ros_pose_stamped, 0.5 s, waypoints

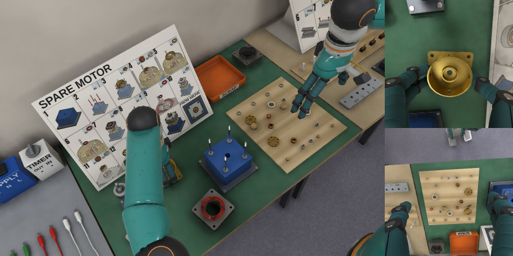R 400 -256 192, 0 0 -100, 25 97 0, 126, tips 0 -75 145, 12 74 146, -12 74 146. L 650 82 17, -1 0 -100, 92 -39 -1, 66, tips 0 44 146, 12 -39 147, -12 -38 147. Base. Camera 277 262 778, 44 -36 -82, -75 -65 -11
right_pose: {position: {x: 0.3998, y: -0.2558, z: 0.1916}, orientation: {x: -0.127, y: -0.992, z: -0.001, w: 0.002}}
right_gripper: {position: 0.1261}
right_thumb: {thumb_x: 0.0000, thumb_y: -0.0750, thumb_z: 0.1453}
right_index: {index_x: 0.0115, index_y: 0.0740, index_z: 0.1464}
right_middle: {middle_x: -0.0115, middle_y: 0.0739, middle_z: 0.1464}
left_pose: {position: {x: 0.6505, y: 0.0820, z: 0.0171}, orientation: {x: -0.833, y: -0.554, z: 0.003, w: 0.003}}
left_gripper: {position: 0.0658}
left_thumb: {thumb_x: 0.0000, thumb_y: 0.0443, thumb_z: 0.1457}
left_index: {index_x: 0.0115, index_y: -0.0388, index_z: 0.1466}
left_middle: {middle_x: -0.0115, middle_y: -0.0384, middle_z: 0.1466}
base: {forward: 0.0000, left: 0.0000, turn_left: 0.000}

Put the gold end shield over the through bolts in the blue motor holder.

right_pose: {position: {x: 0.3998, y: -0.2558, z: 0.1916}, orientation: {x: -0.127, y: -0.992, z: -0.003, w: 0.001}}
right_index: {index_x: 0.0115, index_y: 0.0733, index_z: 0.1471}
right_middle: {middle_x: -0.0115, middle_y: 0.0734, middle_z: 0.1469}
left_pose: {position: {x: 0.6513, y: 0.0821, z: 0.0426}, orientation: {x: -0.830, y: -0.558, z: 0.002, w: 0.001}}
left_gripper: {position: 0.0510}
left_thumb: {thumb_x: 0.0000, thumb_y: 0.0308, thumb_z: 0.1442}
left_index: {index_x: 0.0115, index_y: -0.0268, index_z: 0.1446}
left_middle: {middle_x: -0.0115, middle_y: -0.0270, middle_z: 0.1446}
base: {forward: 0.0000, left: 0.0010, turn_left: 0.000}
